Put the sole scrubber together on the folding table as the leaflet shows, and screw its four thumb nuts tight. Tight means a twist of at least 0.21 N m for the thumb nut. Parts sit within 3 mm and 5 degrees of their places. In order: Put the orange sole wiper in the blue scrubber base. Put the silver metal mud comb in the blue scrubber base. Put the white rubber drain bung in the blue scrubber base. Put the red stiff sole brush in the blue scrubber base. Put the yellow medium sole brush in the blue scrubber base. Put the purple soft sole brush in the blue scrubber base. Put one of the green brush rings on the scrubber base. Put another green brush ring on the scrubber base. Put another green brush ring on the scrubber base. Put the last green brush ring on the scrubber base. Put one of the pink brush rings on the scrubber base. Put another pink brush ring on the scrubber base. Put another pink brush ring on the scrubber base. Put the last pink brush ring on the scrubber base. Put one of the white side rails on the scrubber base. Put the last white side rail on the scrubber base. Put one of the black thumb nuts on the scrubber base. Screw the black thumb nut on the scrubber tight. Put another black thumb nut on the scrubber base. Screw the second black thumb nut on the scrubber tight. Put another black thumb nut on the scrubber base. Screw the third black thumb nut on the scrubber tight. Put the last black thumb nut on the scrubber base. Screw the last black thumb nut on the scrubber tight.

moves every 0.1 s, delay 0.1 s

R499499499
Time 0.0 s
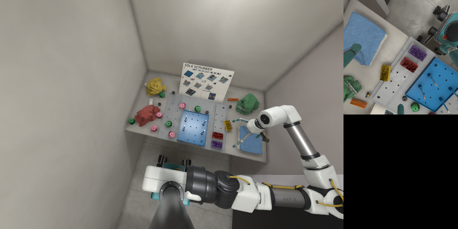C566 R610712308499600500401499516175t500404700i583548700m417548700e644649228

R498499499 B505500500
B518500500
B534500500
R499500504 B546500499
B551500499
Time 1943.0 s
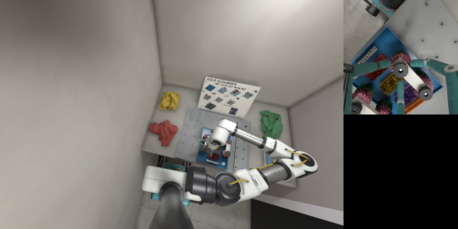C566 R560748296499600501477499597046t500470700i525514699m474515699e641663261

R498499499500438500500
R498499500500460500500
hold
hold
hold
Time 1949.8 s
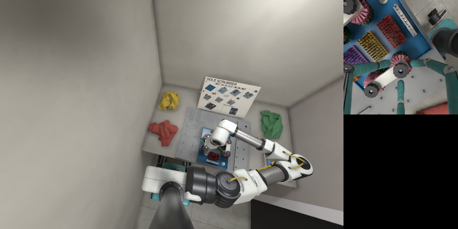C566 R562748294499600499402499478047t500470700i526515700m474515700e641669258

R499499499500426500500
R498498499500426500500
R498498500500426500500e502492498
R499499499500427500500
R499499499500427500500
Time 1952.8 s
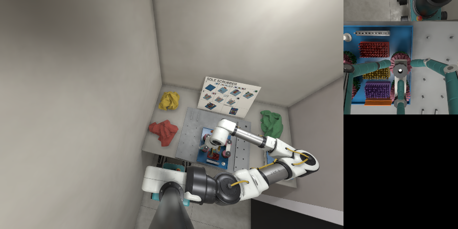C566 R560747295499600500430499571047t500470700i525515700m474515700e641661261

Rt500512500i489494500m511494500
Rt500512500i489494500m511494500
Rt500503499i496497498m504497498
Rt500508496i490494495m511493495
Rt500513494i483490492m518489492
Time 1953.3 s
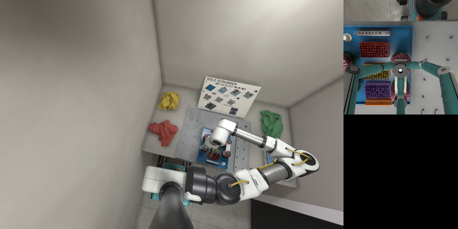C566 R560747295499600500430499571027t500479699i516509699m483510699e641661262

Rt500515495i482490493m519489492
Rt500513497i484491494m518491494
hold
R498498499500504500500
R498498499500523500500t500512496
R499498499500545500500e501498494
R498498499500562500500t500515495i481489492m520489492
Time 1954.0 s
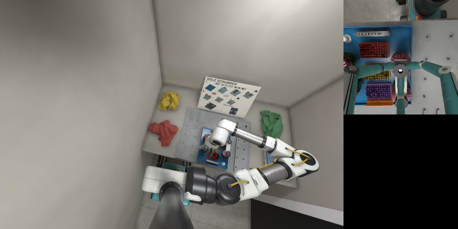C566 R560747295499600500434499575025t500480699i516509699m484510699e641661261

R498498499500570500500t500516495i478487491m522487491
R498499499500573500500t500512496i483491493m517490493
R498499499500574500500t500513496i482490493m518489493
R498499499500574500500t500515495i479488492m521488492
R499498499500574500500t500517494i477486490m524486490e502500493
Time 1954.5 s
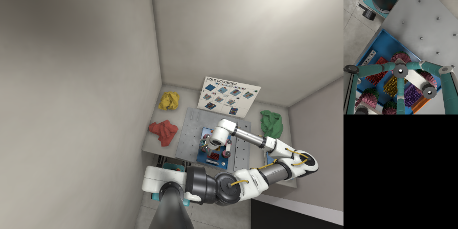C566 R560747296500600501521500598025t500481698i516509699m483510699e641663261

R499499499500574500500t500518494i476486490m525486489
R498498499500574500500t500514495i479488491m521488491
R498498499500574499500t500511497i483490494m517490494
R498499499500574499500
R498499499500574500500
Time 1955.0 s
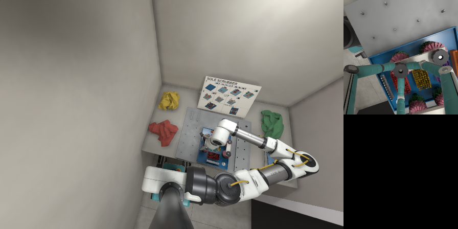C566 R561746296501600500597499523025t500481698i517509699m484510699e641663261

R499499499501574500500e501500489
R499498499501574500500t500512496i481490493m518489493
R499499499500573499500i482491493m516490493
R498499499500574500500
R499499499500574500500
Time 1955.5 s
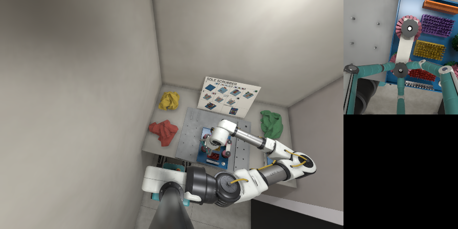C566 R562748297501600500577499436025t500481698i517509699m484510699e641666260

R499498499500574500500e502500492
R499498499500574500500
R499498499500574500500
R499498499500574500500
R499498499500574499500
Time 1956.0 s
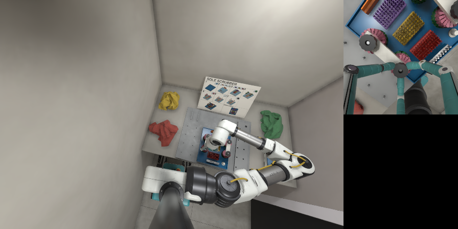C566 R563748295500600499485499401025t500480698i516509699m484509699e641667259

R499499499500574499500t500513496i481491493m518490493e501500495
R499499500500574500500t500515496i479489492m521489492
R499499499500574500500t500517494i476487490m524487490
R499499499500574500500t500512497i483491494m517491494
R498499499500570500500
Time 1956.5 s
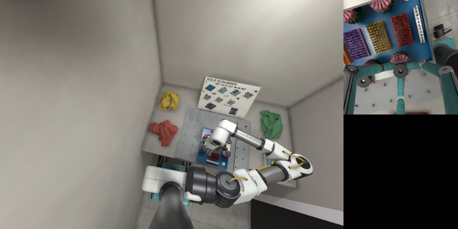C566 R562749295499600500404499472025t500481698i516510699m484510699e641670258

R498499499500551500500i481489493m519490493
Ri482490494m517491494
hold
hold
R498499499500501500500
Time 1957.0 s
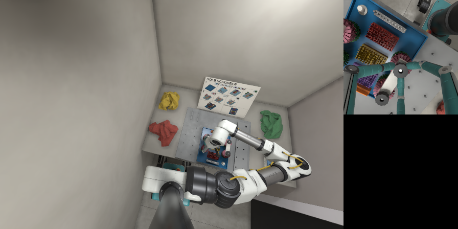C566 R561749295499600500403499526025t500481699i516509699m484510699e641671258

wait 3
Rt500506498i491495497m509495497
Rt500501500i500500501m500500501
Rt500499500i501501500m499501500
Rt500499500i501501500m499501500
Rt500498499i502501499m499501499
Rt500498500i502501500m498501500
Rt500492500i507504500m493504500
Rt500493501i507504500
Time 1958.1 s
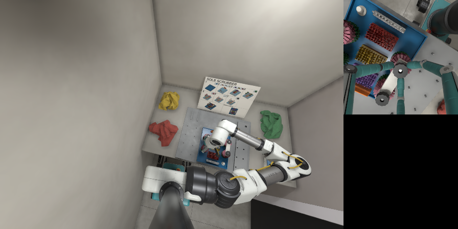C566 R561749295499600500404499526031t500477698i519511699m481511699e641671258

hold
hold
R499498499500488499500
R499498499500466499500e502493498
R498498499500445500500
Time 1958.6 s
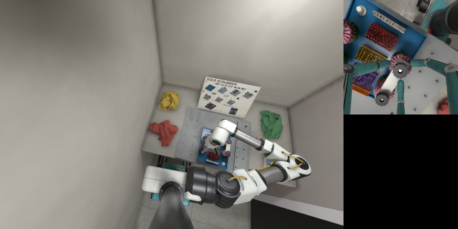C566 R561749295499600500402499521046t500470699i526515699m475515699e640671258

R498499500500433500500
R499499500500428500500
R499499500500427500500
R499499499500426500500
R499499499500426500500e503492497
